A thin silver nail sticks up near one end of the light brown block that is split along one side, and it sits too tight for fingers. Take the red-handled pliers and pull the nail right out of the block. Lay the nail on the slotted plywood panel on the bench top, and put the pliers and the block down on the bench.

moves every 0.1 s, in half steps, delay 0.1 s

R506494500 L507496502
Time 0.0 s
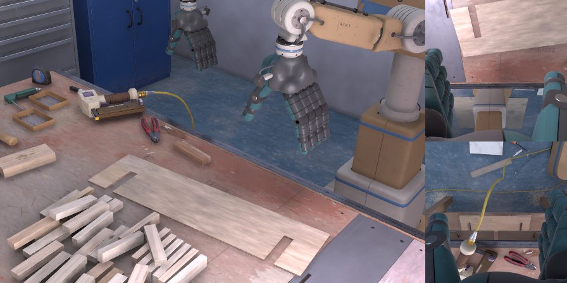C530 R481681723501600500576499435157t500404681i543593684m514593684r486593684l457593684e551571740 L543648527500600500424500565156t500597680i543407683m514407683r486407683l457407683e620597556

R504494494500496500500t500506500i500494500m500494500r500494500l500494500
R503496484500492500500t500511500i500489500m500489500r500489500l500489500
R503500465498484501500t500511500i500489500m500489500r500489500l500489500
R504504444497474499500t500510499i500489500m500489500r500489500l500489500
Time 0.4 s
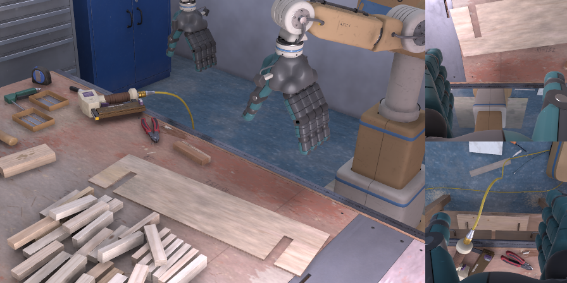C530 R481682720501600500579499438149t500410681i543585684m514585684r486585684l457585684e551573740 L543648527500600500424500565156t500597680i543407683m514407683r486407683l457407683e620597556

R504504431497468497500t500509499i500489500m500489500r500489500l500489500
R503504427497468497500t500510499i500489499m500489499r500489499l500489499
R502506425496468499500t500510499i500490499m500490499r500490499l500490499
R502506423496466499500t500511500i500489500m500489500r500489500l500489500
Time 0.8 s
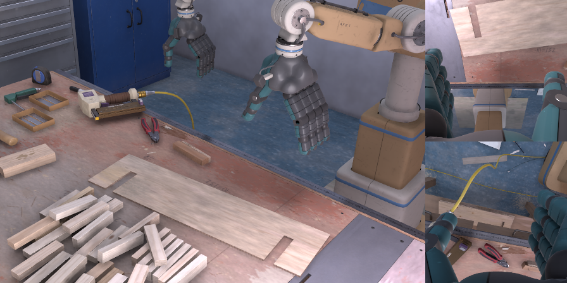C530 R481684705504600498591496459125t500421681i543572684m514572684r486572684l457572684e550582737 L543648527500600500424500565156t500597680i543407683m514407683r486407683l457407683e620597556

R502506423497466497500t500511500i500488500m500488500r500488500l500488500
R502506423497466497500t500511500i500488500m500488500r500488500l500488500
R502508423495466497500t500511500i500488500m500488500r500488500l500488500
R502508425496466499500t500511500i500488500m500488500r500488500l500488500
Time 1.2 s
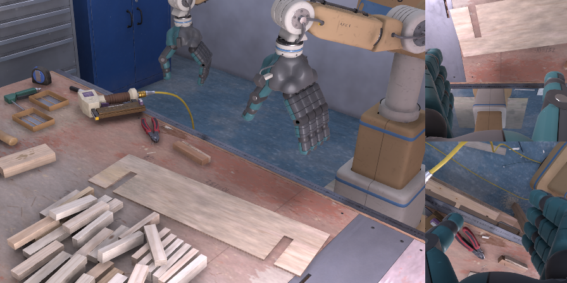C530 R481686687507600496599493485101t500432681i543559683m514559683r486559683l457559683e547595730 L543648527500600500424500565156t500597680i543407683m514407683r486407683l457407683e620597556

R503508427497468499500t500511500i500488500m500488500r500488500l500488500
R503508427497468497500t500511500i500495500m500495500r500495500l500495500
R503508427497466497500t500511500i500495500m500495500r500495500l500495500
R503506427496466499500t500503500i500498500m500498500r500498500l500498500
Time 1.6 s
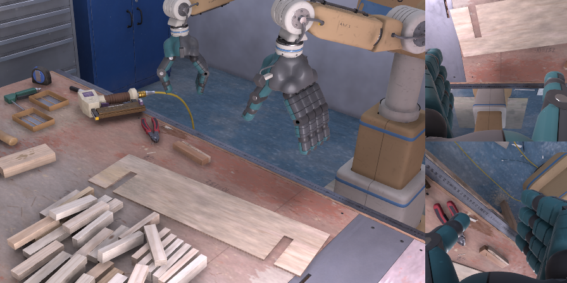C530 R480689671510599496599490512079t500443681i543548684m514548684r486548684l457548684e544607719 L543648527500600500424500565156t500597680i543407683m514407683r486407683l457407683e620597556

R502506425496466499500t500510499i500493499m500493499r500493499l500493499
R500508426497466499500t500504500i500499500m500499500r500499500l500499500
R502510423497466497500t500507499i500497500m500497500r500497500l500497500
R502510423497466497500t500502500i500502500m500502500r500502500l500502500
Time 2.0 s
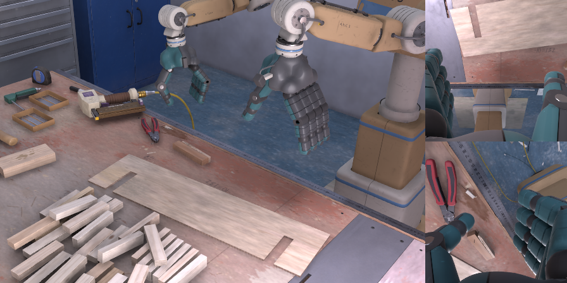C530 R480692654513599496592489538069t500450680i543544683m514544683r486544683l457544683e542616704 L543648527500600500424500565156t500597680i543407683m514407683r486407683l457407683e620597556

R502508423497468499500t500501500i500501500m500501500r500501500l500501500
R502506423496468499500
R503508427496468499500
R503512434497472499500
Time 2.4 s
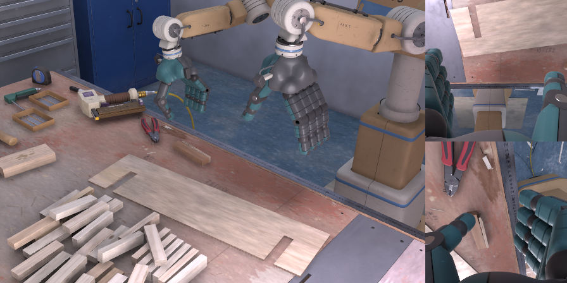C530 R479695637516599497578489561068t500451680i543545683m514545683r486545683l457545683e539622686 L543648527500600500424500565156t500597680i543407683m514407683r486407683l457407683e620597557

R505520439498480501500
R507530445
R507532458
R506528466
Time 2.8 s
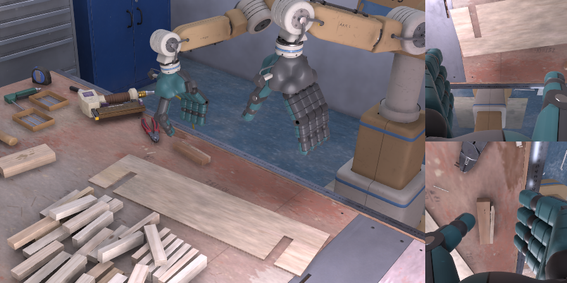C530 R480702623518598498570489570068t500451680i543545683m514545683r486545683l457545683e539623670 L543648527500600500424500565156t500597680i543407683m514407683r486407683l457407683e620597557

R506516479
R504502492
R504496501
hold
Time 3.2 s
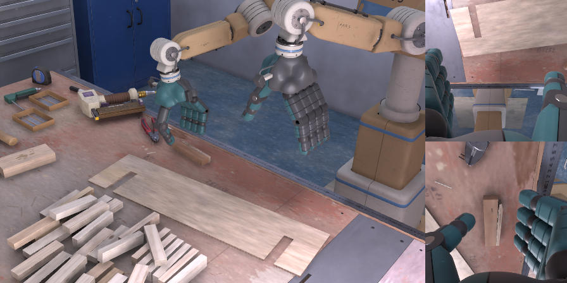C530 R480705619517599498570489570068t500451680i543545683m514545683r486545683l457545683e539624664 L543648527500600500424500565156t500597680i543407683m514407683r486407683l457407683e620597557

hold
R504502501500500500500
R506516498
R506524494
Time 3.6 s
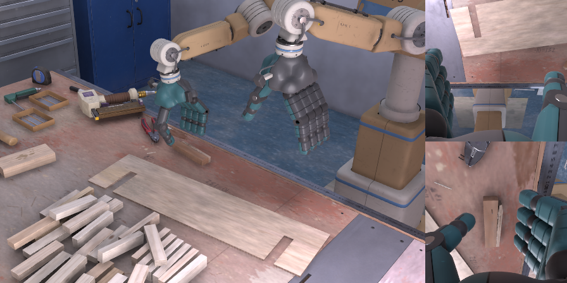C530 R480707619517598498570489570068t500451680i543545683m514545683r486545683l457545683e539624664 L543648527500600500424500565156t500597680i543407683m514407683r486407683l457407683e620597557

R504526494
R505522496
R506516500
R507506502
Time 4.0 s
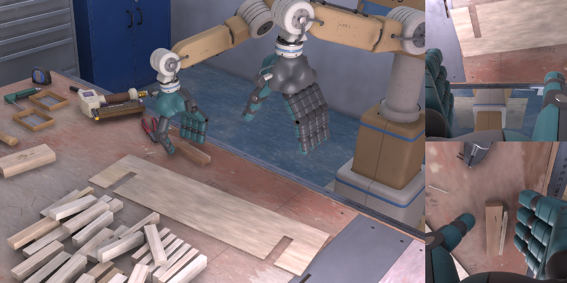C530 R480713618518598498570489570068t500451680i543545683m514545683r486545683l457545683e539623658 L543648527500600500424500565156t500597680i543407683m514407683r486407683l457407683e620597557

hold
hold
Rt500499500
Rt500500501
